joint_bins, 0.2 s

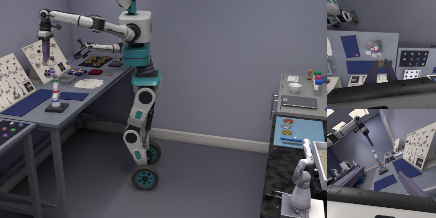R joints 24 27 -31 94 -69 52 -39, 483 23 199, 17 98 -7, 81 -18 -56, 128. L joints 126 53 -121 58 105 -97 -4, 530 507 342, 6 6 -100, 7 100 7, 25. Torso joints 384. Base. Camera -262 2906 1041, 3 -92 -39, -100 -4 0

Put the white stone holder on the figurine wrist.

128 128 128 128 128 128 128 255 126 130 130 128 133 120 130 0 128 128 128 128
